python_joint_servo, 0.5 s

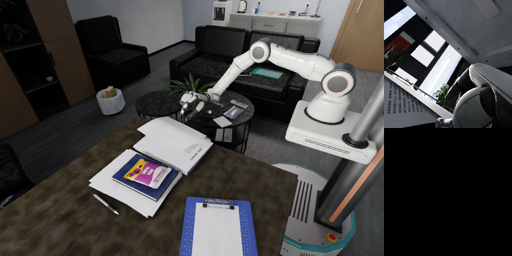R joints 6 73 73 -41 -117 74, 698 229 796, 15 87 -46, 11 45 89, 26, tips 21 33 177, 21 100 178, 9 62 106, -14 57 94, -30 56 85. Torso joints 470. Camera 173 1021 1416, 42 -68 -60, -86 -51 -1
arm.servo_j([0.099, 1.282, 1.279, -0.723, -2.041, 1.290])
arm.gripper.move(0.026)
arm.move_thumb(0.021, 0.033, 0.177)
arm.move_index(0.021, 0.100, 0.178)
arm.move_middle(0.009, 0.062, 0.106)
arm.move_ring(-0.014, 0.057, 0.094)
arm.move_little(-0.030, 0.056, 0.085)
torso.move(0.470)

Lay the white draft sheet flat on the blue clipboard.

arm.servo_j([0.084, 1.320, 1.259, -0.716, -2.021, 1.258])
arm.move_thumb(0.022, 0.032, 0.176)
arm.move_index(0.022, 0.099, 0.178)
